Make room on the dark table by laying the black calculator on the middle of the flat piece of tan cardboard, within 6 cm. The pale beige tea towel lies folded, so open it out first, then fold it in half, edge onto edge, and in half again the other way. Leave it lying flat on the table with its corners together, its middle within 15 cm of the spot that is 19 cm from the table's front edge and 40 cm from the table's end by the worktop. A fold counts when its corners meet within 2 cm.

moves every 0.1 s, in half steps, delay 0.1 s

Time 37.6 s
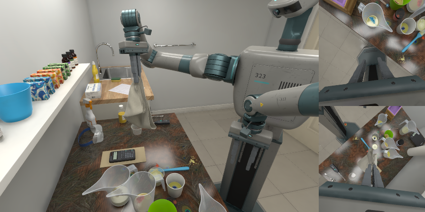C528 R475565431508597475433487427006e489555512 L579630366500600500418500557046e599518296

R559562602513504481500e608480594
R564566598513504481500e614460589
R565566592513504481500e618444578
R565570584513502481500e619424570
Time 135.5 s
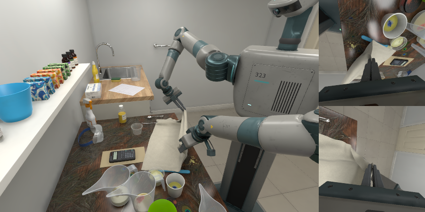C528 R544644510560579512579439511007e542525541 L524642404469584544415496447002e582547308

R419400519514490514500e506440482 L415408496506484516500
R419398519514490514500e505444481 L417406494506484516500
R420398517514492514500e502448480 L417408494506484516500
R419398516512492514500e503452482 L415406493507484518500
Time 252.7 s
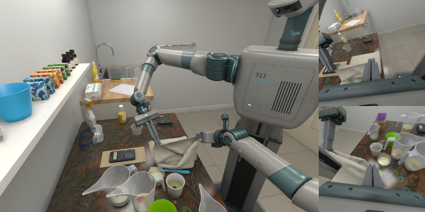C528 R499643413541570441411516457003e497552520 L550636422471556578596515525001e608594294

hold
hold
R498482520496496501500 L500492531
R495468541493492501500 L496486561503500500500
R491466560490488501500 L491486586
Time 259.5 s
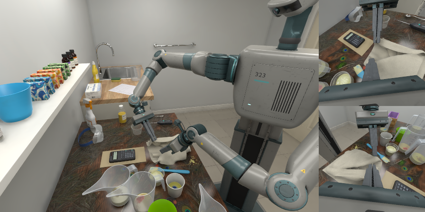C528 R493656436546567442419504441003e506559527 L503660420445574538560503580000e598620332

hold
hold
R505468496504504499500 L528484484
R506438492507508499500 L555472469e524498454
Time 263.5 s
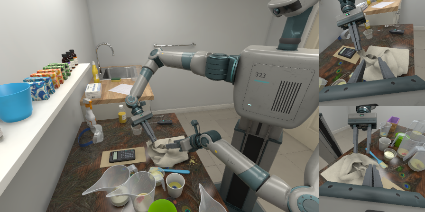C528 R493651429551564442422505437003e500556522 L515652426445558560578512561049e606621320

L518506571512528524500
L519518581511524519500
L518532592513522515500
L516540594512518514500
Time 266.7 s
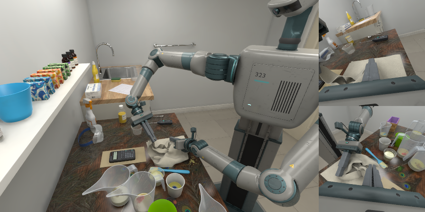C528 R493651429551564442422505437003e500556522 L518670458453540579588522541000e598624337

L513464476509492477500
L513468478509492479516
L510480487507496484500
L506490495504498489517
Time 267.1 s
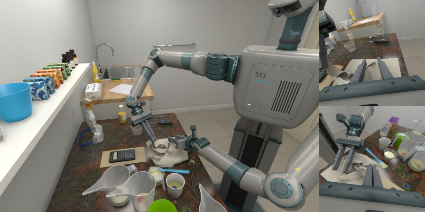C528 R493651429551564442422505437003e500556522 L520664454455542579588509546043e600623333

L503498500504498492500
L501504502502498493508
L501508504500498494500
L501516504499500496500
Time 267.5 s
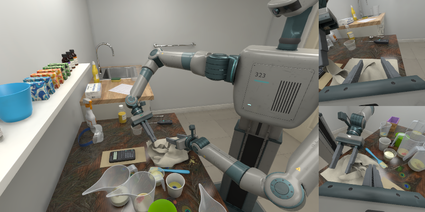C528 R493651429551564442422505437003e500556522 L520664454456543579588503547068e599623333

L501524507497500497500
L500530506497500497500
L499534508496500498500
L499534508496500498500
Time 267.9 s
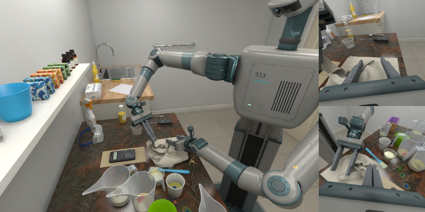C528 R493651429551564442422505437003e500556522 L520669455458545579588501547068e598622334

L501524507
L501510504
hold
hold
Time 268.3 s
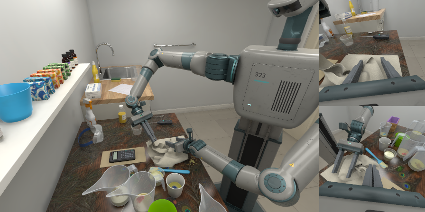C528 R493651429551564442422505437003e500556522 L519673456458546578588502547068e597622337

L503498500500500500487
hold
hold
hold
L503498500500500500486
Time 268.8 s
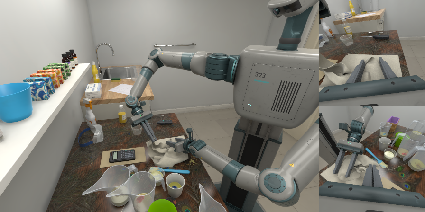C528 R493651429551564442422505437003e500556522 L519673456458547578588502547055e597622337

hold
hold
hold
L503498500500500500490
L503498500500500500490
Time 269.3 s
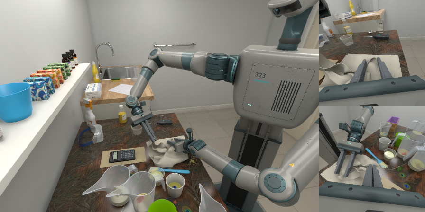C528 R493651429551564442422505437003e500556522 L519673456458547578588501547041e597622337

L503498500500500500497
hold
L503498500498500501497
hold
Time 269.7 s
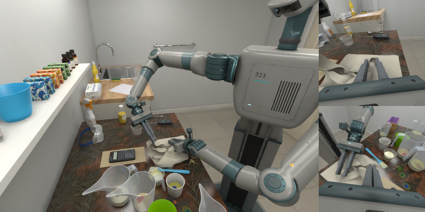C528 R493651429551564442422505437003e500556522 L519673456458547578588501547028e597622337

L504498502500500500490
hold
L503498500500500500497
hold
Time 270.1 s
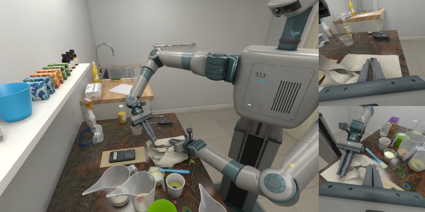C528 R493651429551564442422505437003e500556522 L519673456458547578588501547015e597623337

L503498500500500500494
L501498502500500500494
hold
hold
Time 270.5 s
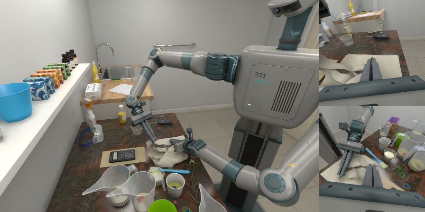C528 R493651429551564442422505437003e500556522 L519673456458547578588501547006e597622337

hold
L503498500500500500490
hold
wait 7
R506494500501502502500 L513478494501502504500
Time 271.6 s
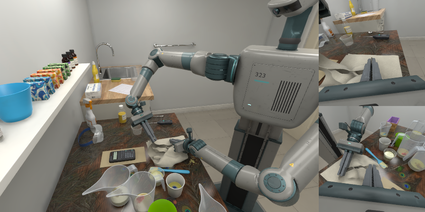C528 R493651429551564442422505437003e500556522 L519673456458547578588501547004e597622337

R507488499504504502500 L522456489502504506500
R509484498505504503500 L530438483504504507500
R510482497505504503500 L533432483506506508500
R510480494506504500500 L536432478505506506500
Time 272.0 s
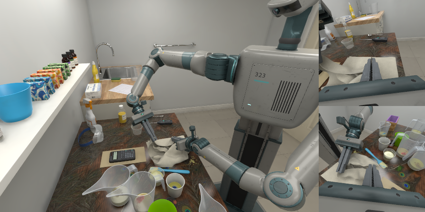C528 R494650429549566443421506439003e501555523 L522667454458545579589503546004e599623333

R511476491506506500500 L541430474504506505500
R512474487506508500500 L545430470501506502500
R516472484506508500500 L548430464501508502500
R516470481506508500500 L550428463500508500500
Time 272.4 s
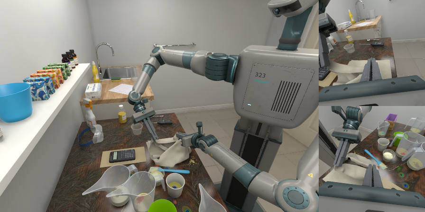C528 R495647428547568444419507442003e503553525 L528656450459542581590505543004e603621325

R514470480506508500500 L550430463500508500500
R515470477506508500500 L549434459500508500500
R515470474507510499500 L547438453500508500500
R516472466507510499500 L543446443499508498500
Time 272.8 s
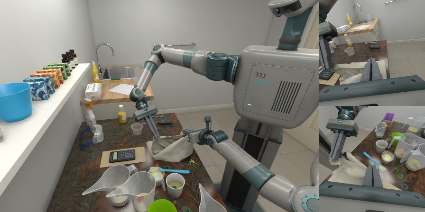C528 R498642424544570444416509446003e504550526 L536644443462542582592505540004e605615314

R516476457507512499500 L542452435497508497500
R517478452507512499500 L542460428
R514478452507512499500 L540462427499506496500
R513482453507510499500e474502478 L540472430499506496500
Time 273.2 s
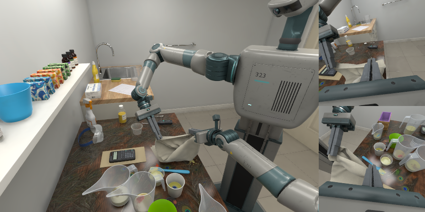C528 R500638418541572445413513452003e502548524 L542635432465544583593505536004e607604302

R511486451507510499500 L537484432497506497500
R507492450506510500500 L533500433
R504498449504510502500 L527512433
R503500451503508503500 L527520433
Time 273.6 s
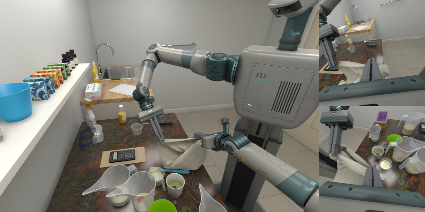C528 R504636409540574446411517458003e497548519 L547632419467545583594505535004e612592290

R503502451503508503500 L527524433499502496500
R501502452503508503500 L526524431
R500502450504510502500 L526526431
R500502450505508503500 L527526433
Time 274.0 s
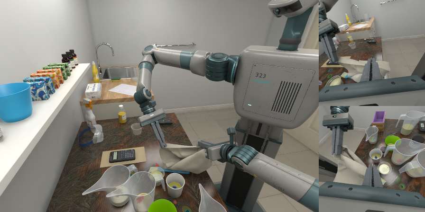C528 R505636400539575446409520462003e490549513 L550635407467545583594504534004e618584283

R501500452505508503500 L528524437
R499500467 L525518455
hold
hold
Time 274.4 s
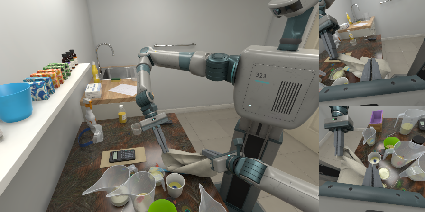C528 R507637392537576447408522467003e484551506 L552639396467545583594505534004e630588279

hold
hold
R487498500500502506500
hold
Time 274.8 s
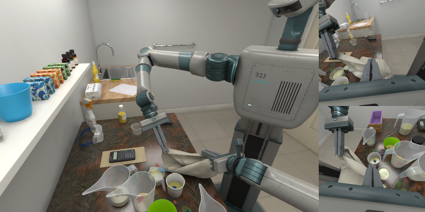C528 R508637392537576447408522467003e484551506 L552639395467545583594505534004e631588279

hold
hold
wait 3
R493516514501498507500 L504500505
R498536525503496510500 L496496508
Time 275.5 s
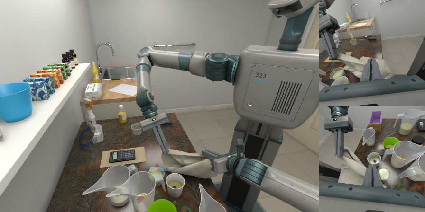C528 R507637392537576446408522467003e484551505 L552639395467545583594505534004e631588279

R503552537505494512500 L489492512
R505554540505494512500 L483490511497502497500
R509556539505494509500 L481490511
R511556538505494509500 L478490511e469488510
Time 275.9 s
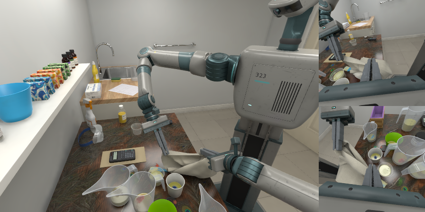C528 R508643395536578448408519465003e484551506 L550639396468546583594504534004e628588280

R514558538506494508500 L478490511
R513552534505494509512 L476488509
R511536525 L485490507
R507516512 L493494504
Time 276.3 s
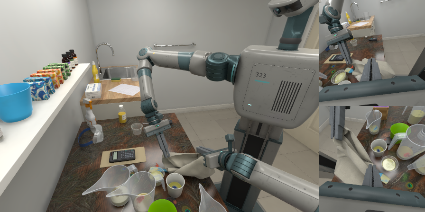C528 R510654402534581452409516462003e483551505 L546637398469547583594503533004e623586282

hold
R504498502500500500515
R503498500
R501494504501498502518
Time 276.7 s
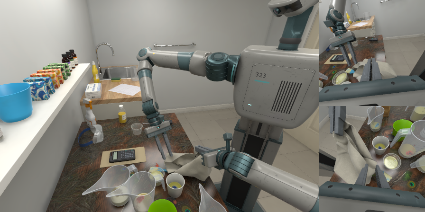C528 R510657404533582453409514462029e483552504 L545636398469547583594503533004e622586282

R490468522506492508500e518492524
R481440545512484514514e538482549
R482436572514476520500e554476564
R495454590512470521510
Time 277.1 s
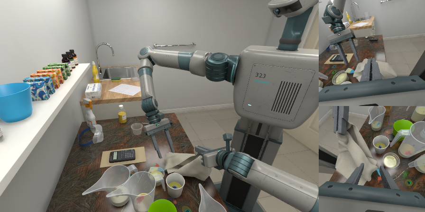C528 R508653407532584457410513458061e486550508 L544636398469547583594503533004e622586282

R509490597512468524500
R519522594512470524507
R532556578512474524500
R537574560512478521500e486508486
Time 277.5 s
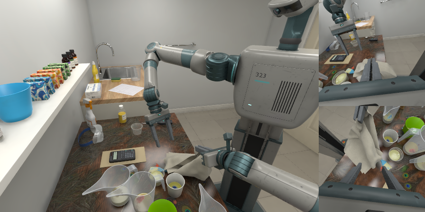C528 R509649423526591468418504444078e495545518 L545636399469547583594503533004e622586282

R530560535510484515500e479518481
R516530516e487512490
Re493502495
hold
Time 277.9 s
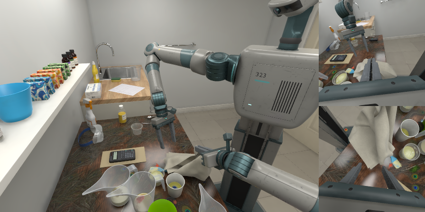C528 R513659431520595476424500435078e494547516 L544636398469547583594503533004e622586282

hold
hold
hold
hold
R510534494503500503504
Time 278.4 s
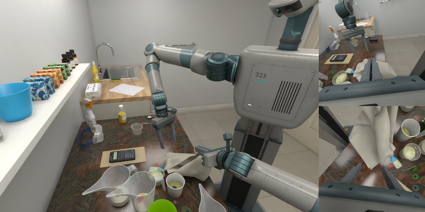C528 R513659431520595476424500435078e493546516 L544636399469547583594503533004e622586282

R517568489507500505506
R520584486508500506500
R514574488
R509558495
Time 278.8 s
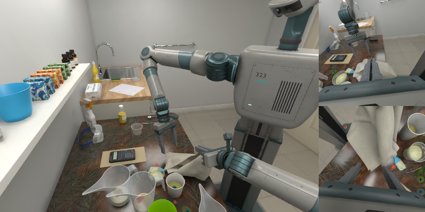C528 R515668429518596479424500435084e486551508 L545636399469547583594503533004e622586282

R506546500
R504528502
hold
R502500499
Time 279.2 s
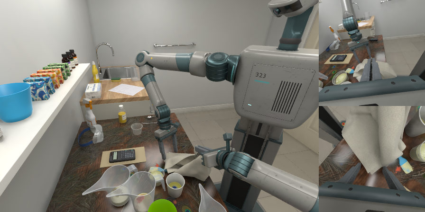C528 R516677429517596480424500435084e481555501 L544636399469547583594503533004e622586282

hold
hold
hold
hold
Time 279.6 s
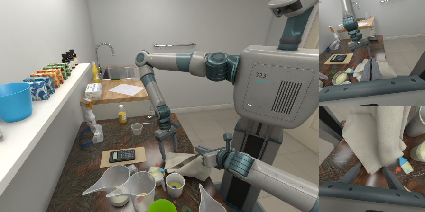C528 R516677429517597480424500435084e481555501 L544636398469547583594503533004e622586282

hold
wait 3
R503500500
R503502500501500502487
hold
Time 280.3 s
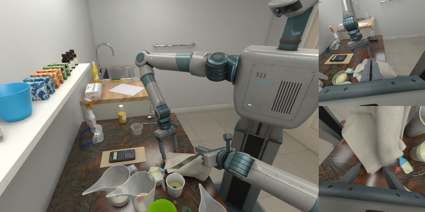C528 R516677429517597480424500435080e481555501 L544636399469547583594503533004e622586282

hold
hold
hold
R503502500500500500490
hold
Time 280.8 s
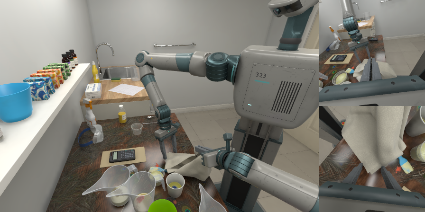C528 R516677429516597481424500435071e480556500 L544636399469547583594503533004e622586282

R503502500500500500497
hold
R503502500500500500490
hold
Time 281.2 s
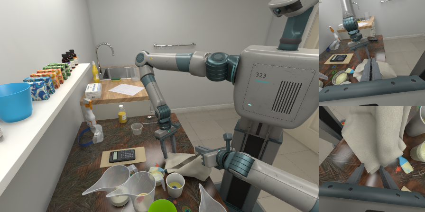C528 R516677429516597481424500435059e480556500 L545636399469547583594503533004e622586282

R503502500498500501497
hold
hold
hold
R503502500500500500490
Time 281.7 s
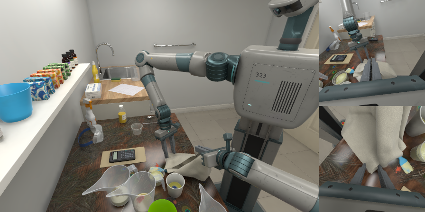C528 R516677429516597481424500435045e480556500 L544636398469547583594503533004e622586282

hold
hold
hold
R503502500500500500490
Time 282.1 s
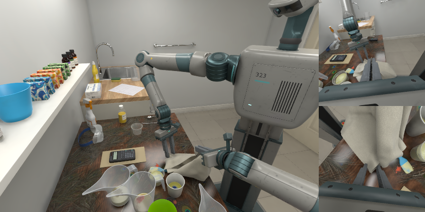C528 R516677429516597481424500435035e480556500 L545636399469547583594503533004e622586282

hold
R503502500499500498497
hold
hold
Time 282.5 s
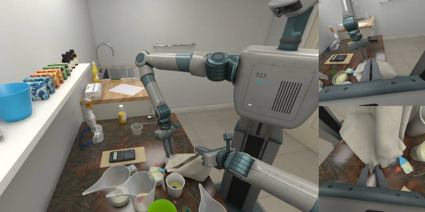C528 R516677429517597480424500435023e480556500 L544636398469547583594503533004e622586282

hold
hold
R503502500500500500490
hold
R504502502500500500497
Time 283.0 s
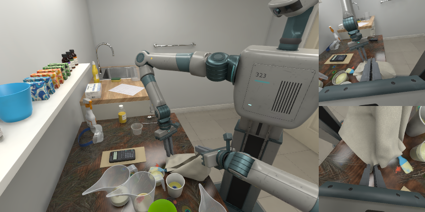C528 R516677428517597480424500435013e481555501 L544636399469547583594503533004e622586282

hold
R503502500500500500495
R503502500500500500495
hold
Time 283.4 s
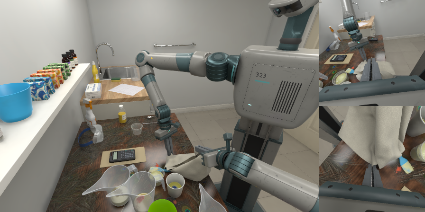C528 R516677429517597480424500435004e481555501 L545636399469547583594503533004e622586282

hold
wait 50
R490488506 L494480508
R479478515 L482464515
R468470524 L472452523
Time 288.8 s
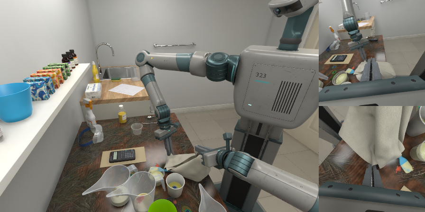C528 R515676429517597480424500435004e481555501 L544635399469547583594503533004e621585282

R465470530 L472458526
R459478532 L469468526
R455486533 L469480526e460486521
R449494535 L467488526e460492524
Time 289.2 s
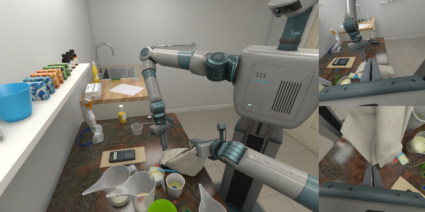C528 R508672434517597480424500435004e487550509 L538628403469547583594503533004e614580284

R446498538 L465494527
R444498539 L466498528
R445500541 L466498528
R445500541 L466498528
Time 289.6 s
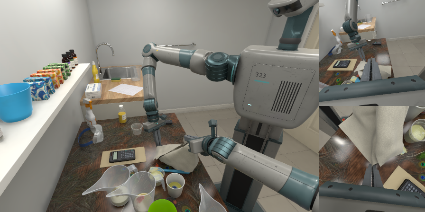C528 R499672440517596480424500435004e490546513 L532628407469547583594503533004e608579288

R445500541501500502500 L465498527
R444500539 L466498528
R444500539 L465498527e463500531
R444500539 L466498528
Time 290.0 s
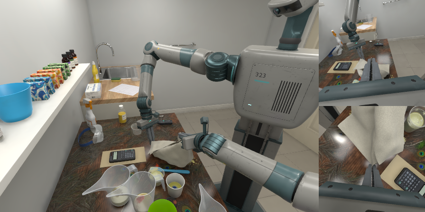C528 R488672448517597480424500435004e493543515 L525627413469547583594503533004e602581293

R447500537 L468498527
R465498527 L479498518
R483498514
hold
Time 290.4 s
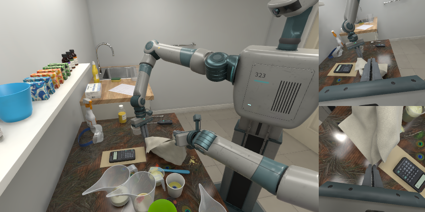C528 R480672453517597480424500435004e494543516 L520628417469547583594503533004e596581298

hold
hold
hold
hold
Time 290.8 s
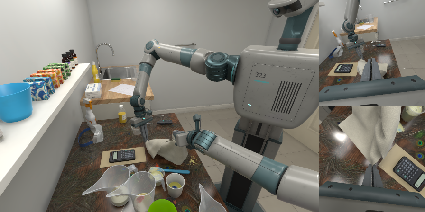C528 R479672453516597480424500435004e494542516 L520627417469547583594503533004e596581298

hold
hold
hold
hold
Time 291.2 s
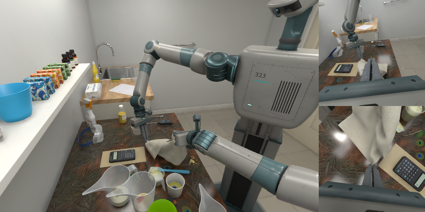C528 R479672453516597480424500435004e494542516 L520627417469547583594503533004e596581298

hold
hold
hold
hold
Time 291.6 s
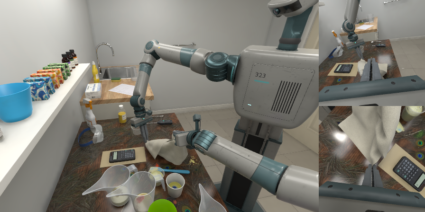C528 R479672453516597480424500435004e494542516 L520627417469547583594503533004e596581298

hold
hold
hold
hold
